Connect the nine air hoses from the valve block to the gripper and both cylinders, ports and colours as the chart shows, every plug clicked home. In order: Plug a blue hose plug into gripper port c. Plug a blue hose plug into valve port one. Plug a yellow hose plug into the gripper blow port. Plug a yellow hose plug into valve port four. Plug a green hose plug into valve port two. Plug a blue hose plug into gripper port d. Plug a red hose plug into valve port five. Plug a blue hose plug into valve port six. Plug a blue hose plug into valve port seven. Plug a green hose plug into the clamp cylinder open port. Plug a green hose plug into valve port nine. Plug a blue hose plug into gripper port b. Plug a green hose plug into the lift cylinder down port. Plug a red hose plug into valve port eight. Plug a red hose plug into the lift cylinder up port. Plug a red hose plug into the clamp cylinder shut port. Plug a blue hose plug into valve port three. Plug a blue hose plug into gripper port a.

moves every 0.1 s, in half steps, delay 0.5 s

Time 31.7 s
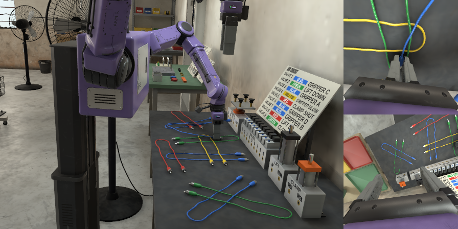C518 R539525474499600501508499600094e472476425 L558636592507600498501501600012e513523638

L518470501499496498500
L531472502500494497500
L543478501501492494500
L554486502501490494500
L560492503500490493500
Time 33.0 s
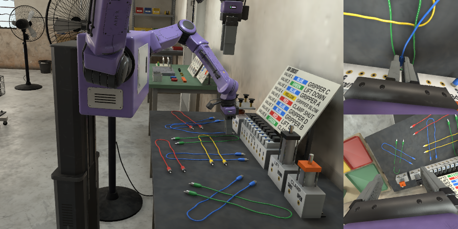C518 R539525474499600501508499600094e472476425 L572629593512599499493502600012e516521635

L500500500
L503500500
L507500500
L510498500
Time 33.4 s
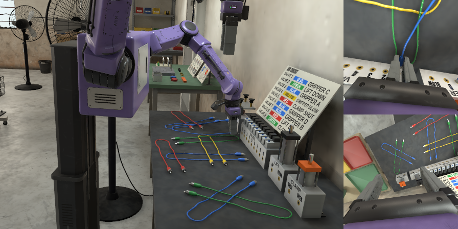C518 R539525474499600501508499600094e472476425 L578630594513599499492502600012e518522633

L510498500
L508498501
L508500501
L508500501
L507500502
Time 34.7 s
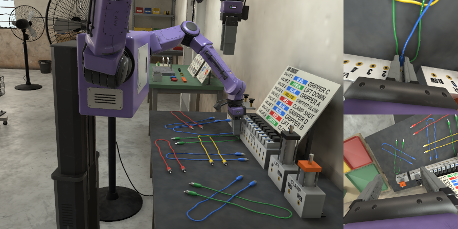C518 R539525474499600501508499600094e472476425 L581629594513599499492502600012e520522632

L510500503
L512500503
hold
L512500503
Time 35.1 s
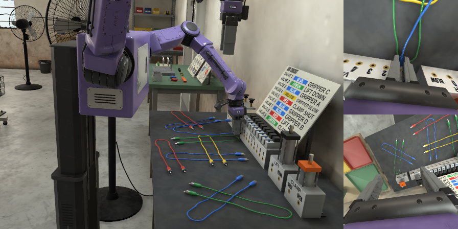C518 R539525474499600501508499600094e472476425 L581629594513599499492502600012e520523631

L514500505
L515500504
L515500504
L516500505
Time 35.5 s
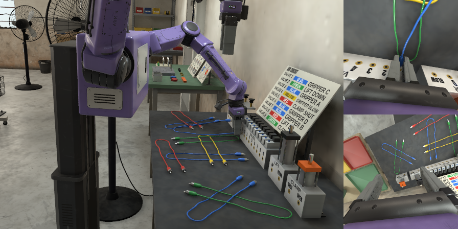C518 R539525474499600501508499600094e472476425 L582629594513599500491502600012e520523631

L515500504
L515500504
Le500508503
hold
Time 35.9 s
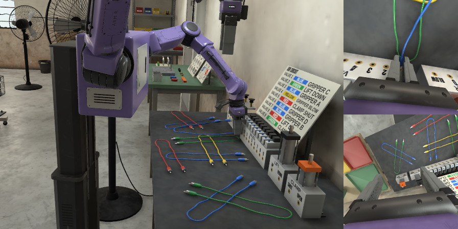C518 R539525474499600501508499600094e472476425 L582629594512599499491502600012e521523630

hold
hold
L504502502499500498500
hold
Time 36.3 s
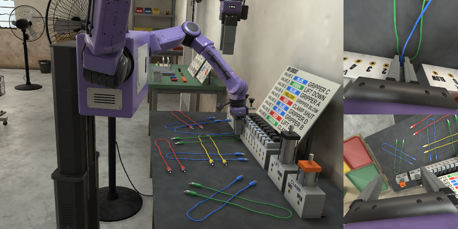C518 R539525474499600501508499600094e472476425 L583629594512599499491502600012e521523630

hold
hold
hold
L506502501502500499500
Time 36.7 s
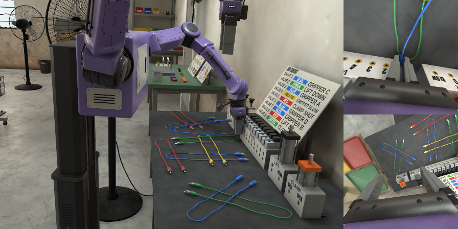C518 R539525474499600501508499600094e472476425 L583629594512599500491502600012e521524631

L504500502
L501500502500500497500
hold
L498500501
L496500501
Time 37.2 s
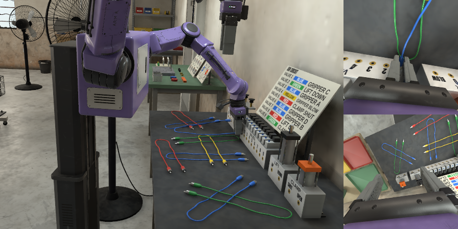C518 R539525474499600501508499600094e472476425 L583629594512599499491502600012e521524631

hold
L493500500
hold
hold
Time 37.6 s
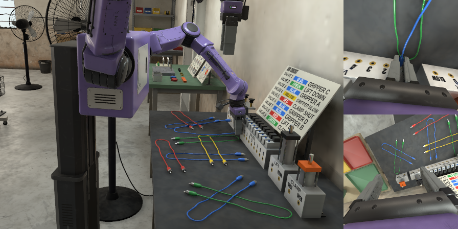C518 R539525474499600501508499600094e472476425 L583629594513599499491502600012e520524631

hold
hold
hold
L496500501501500502514
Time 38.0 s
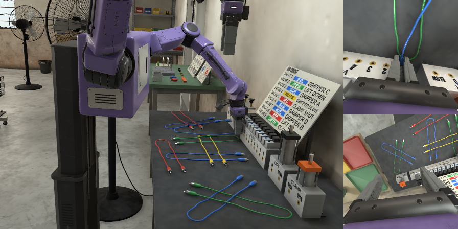C518 R540525474499600501508499600094e472476425 L583629594514599499491502600012e520523631

L497500502501500502512
L498498501
hold
L499488498
L495474496
L486460488499506498500
L475452476499514496500
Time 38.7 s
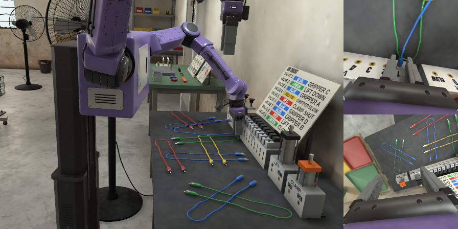C518 R539525474499600501508499600094e472476425 L582630594514599500491502600025e520523631

L462454459500524493500
L451458444500530493500e473480518
L445464436500536493500
L444464435500538493500
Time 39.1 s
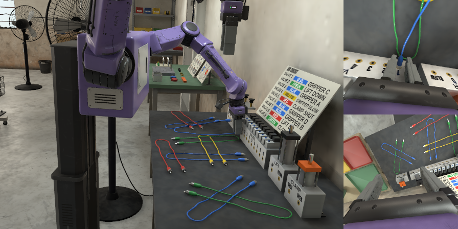C518 R539525475499600501508499600094e472476425 L582629594513599500491502600024e519522632

L446466438498538491500
L450468443500534493500
L460474453500528493500
L470480463499520496500e492496506
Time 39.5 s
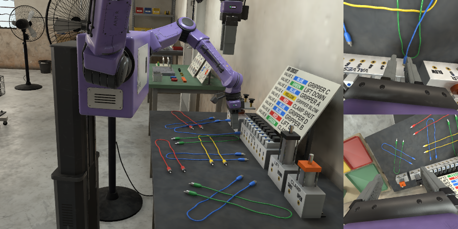C518 R539525475499600501508499600094e472476425 L576620588517599497503502600024e515518635

L482490479
hold
L497500500500502500500
hold
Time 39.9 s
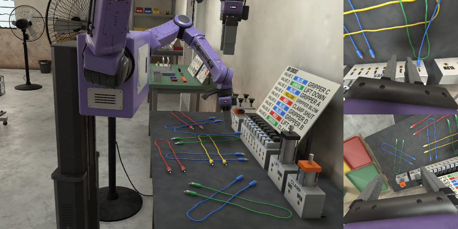C518 R539525474499600501508499600094e472476425 L567614577521598493525502597024e511515637

hold
L500502490500506500500
L498506481500512500500
L498510467500522500500
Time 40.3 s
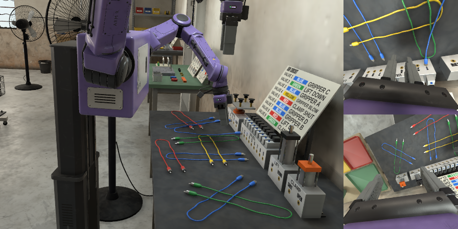C518 R539525474499600501508499600094e472476425 L563612573522597491533501594024e510515637

L496512458499528498500
L495514449497536500500
L494514445497538500500
L495516444497540500500
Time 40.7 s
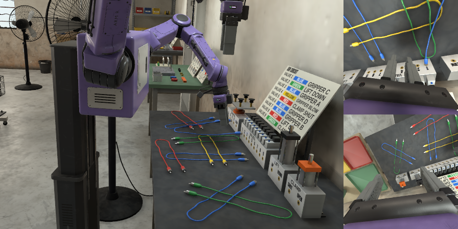C518 R539525475499600501508499600094e472476425 L563612573522597491535501594024e510515637

L494518442499540498500e532514473
L495518444499540498500
L494520442499542498500
L494518442497540500500
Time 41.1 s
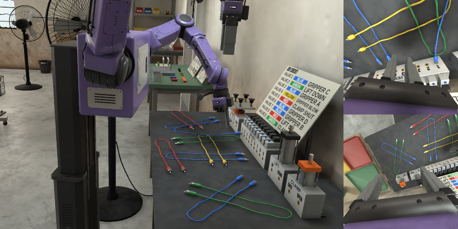C518 R539525474499600501508499600094e472476425 L562614566521597487548501588024e514515634

L493518443497540500500
L493516443497540500500
L493516443499542498500
L493518443499542498500e528524467
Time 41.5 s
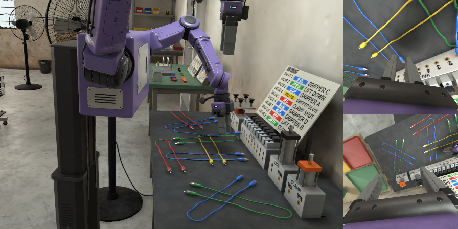C518 R539525474499600501508499600094e472476425 L561617556517597482568502573024e520517629

L493518443497540500500
L493518443497540500500
L494516445497540500500
L495520449499538498500
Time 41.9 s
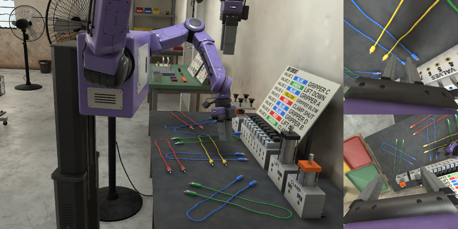C518 R539525474499600501508499600094e472476425 L560620547512597477583502555024e526519623

L495522456499532498500
L496526471499522498500
L497526482
L499520496e505520496
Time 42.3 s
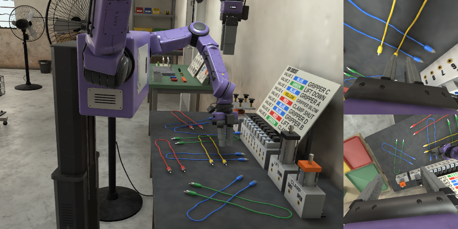C518 R539525474499600501508499600094e472476425 L558623537507596474594502533024e530523616

hold
hold
L500500500
hold
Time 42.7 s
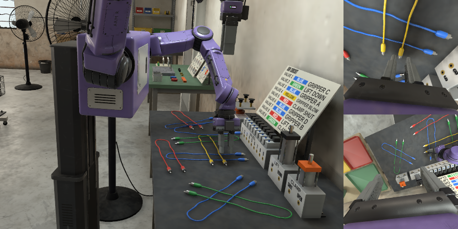C518 R539525474499600501508499600094e472476425 L557627529502596473599502513024e534527610

hold
L500504500
L500508503
L499510506
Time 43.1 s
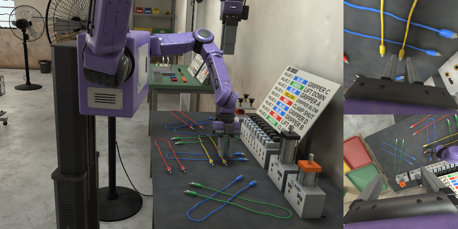C518 R539525475499600501508499600094e472476425 L557629529502596472599502512024e535529610

L499512506
L501512504
L500514503
L500512500
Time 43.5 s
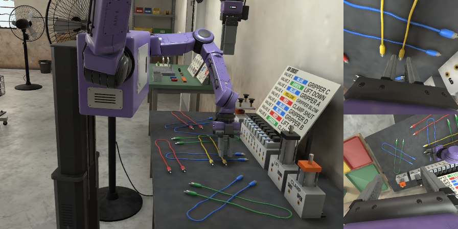C518 R539525474499600501508499600094e472476425 L557629529502596472599502512024e535529610

L500512500
L500512500
L498512501
L498510501
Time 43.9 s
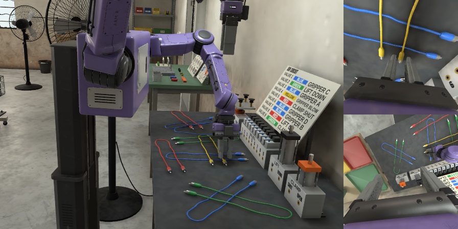C518 R539525474499600501508499600094e472476425 L557632529502596472599502512024e535530610

L500508500
L500506500
L500506500
L500504500
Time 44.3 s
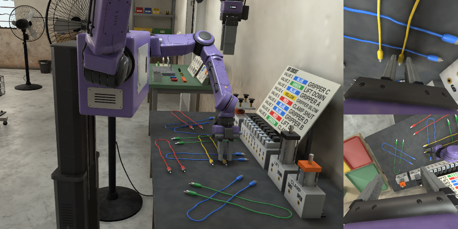C518 R539525474499600501508499600094e472476425 L557634529502596472599502512024e535531609

hold
hold
hold
L500500500498502501476
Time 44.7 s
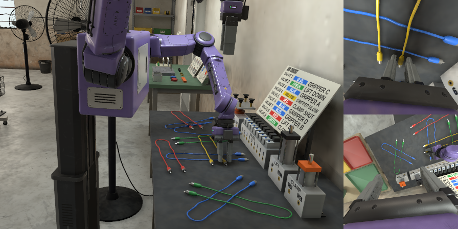C518 R539525474499600501508499600094e472476425 L557635530502596472599502512024e535532609

hold
hold
hold
hold
hold
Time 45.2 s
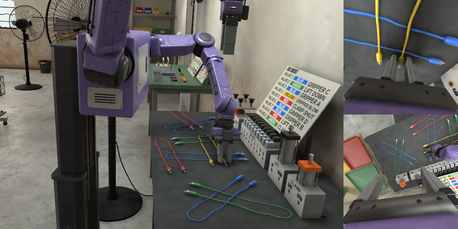C518 R539525474499600501508499600094e472476425 L557636530502596472599502512024e535532609

L500500500
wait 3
L500490500
L500478500
L500462503500496500500
L500456507500492500500e490474517
L501456514502484499500
L502462523500478500500
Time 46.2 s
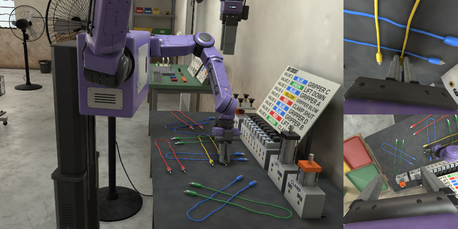C518 R539525474499600501508499600094e472476425 L557636530501596472599502511012e535533609

L504472532500470500500
L505478536500464500500
L504484539500462500500e480478527
L504484539500462500500
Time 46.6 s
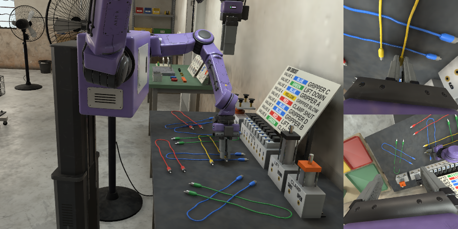C518 R539525474499600501508499600094e472476425 L557632530501596472599502512012e534529611

L504484539500462500500
L504482539502462499500
L504484539502460499500e481484524
L504484539502462499500
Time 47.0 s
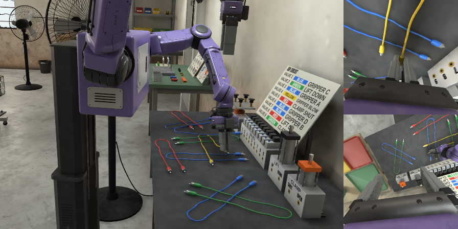C518 R539525474499600501508499600094e472476425 L558625535507596472596502529012e532524615

L505486544500460500500
L503488548500462500500
L502492553500460500500
L499494558500462500500
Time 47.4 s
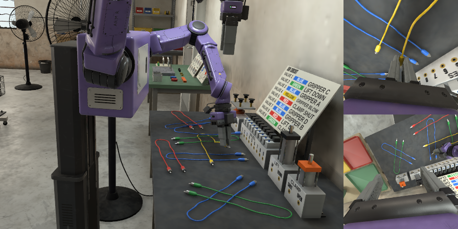C518 R539525474499600501508499600094e472476425 L559623540512596474588502547012e528520619

L499494563500462500500
L499494566500462500500
L497494567500460500500e463504540
L497494567500460500500
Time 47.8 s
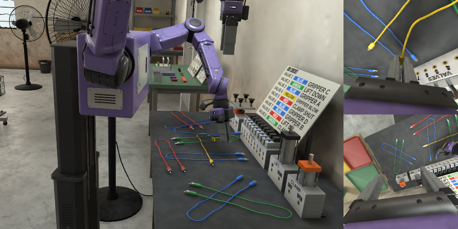C518 R539525474499600501508499600094e472476425 L560620548519596478573501569012e524518624

L498496564501460502500
L498496564503462500500
L498496564503462500500e461510534
L496496565502462499500
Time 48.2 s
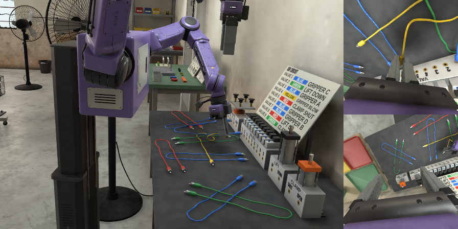C518 R539525474499600501508499600094e472476425 L560619557523596482557501582012e519517630

L497498567500464500500
L497498570500468500500
L499502573500474500500
L499504576501480502500
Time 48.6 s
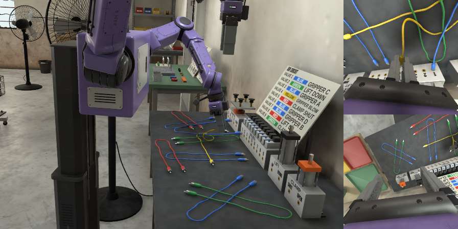C518 R539525475499600501508499600094e472476425 L560618570527596489534502594012e512518637

L500508577501484502500
L500510577503486500500
L500510577502486499500e428562534
L500510577502486499500
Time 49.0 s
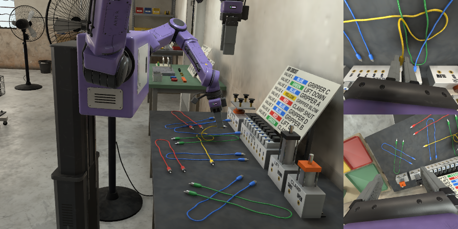C518 R539525474499600501508499600094e472476425 L560617580528596494515501599012e504520644

L501510574500488500500e424588525
L504512572500488500500
L512518563501490502500
L525524554
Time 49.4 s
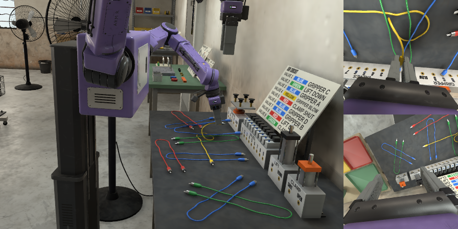C518 R539525474499600501508499600094e472476425 L560618594528596498502502600012e494526650

L539530543503496500500e559428489
L552532533
L559532526
L559528519
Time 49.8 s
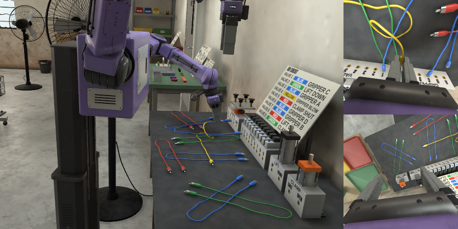C518 R539525475499600501508499600094e472476425 L560620607529596500495502600012e480541655

L547520513
L535512506
L521504502
hold
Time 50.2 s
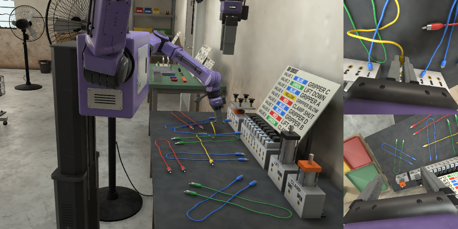C518 R539525475499600501508499600094e472477425 L566625616528596502491501600012e487533653

hold
hold
hold
L503500500
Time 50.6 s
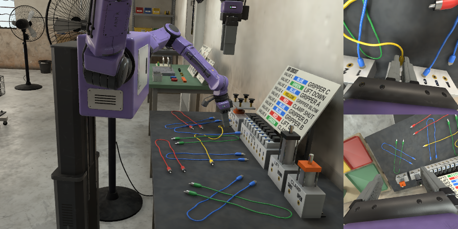C518 R539525475499600501508499600094e471477425 L574629619528596502491501600012e498527648

L506500501
L508500501
L508500501
L510498500
L510498500
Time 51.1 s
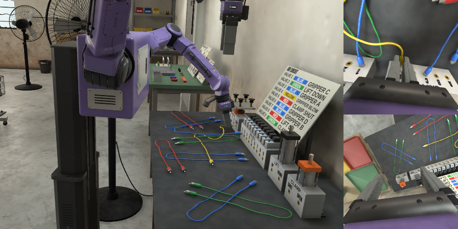C518 R539525474499600501508499600094e471477425 L576629618529596502491501600012e500526647

L510498500
hold
L506500501
L504500502
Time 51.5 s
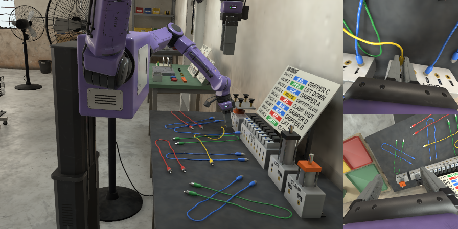C518 R539525474499600501508499600094e471477425 L577629619528596502491501600012e501526647

L504500502
L504500502
L507500502
hold
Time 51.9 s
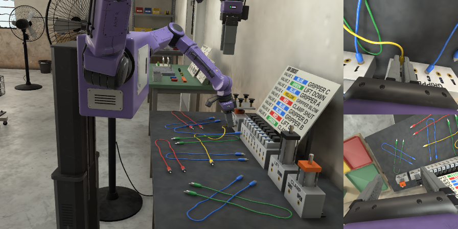C518 R539525474499600501508499600094e471477425 L579629619529596502491501600012e502525646

L507500502
L510502503
hold
L510502503
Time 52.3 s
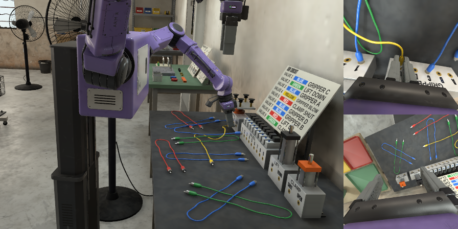C518 R539525474499600501508499600094e471477425 L579629619528596502491501600012e503525646

L510502503
L512502503
L512502503
L515502504
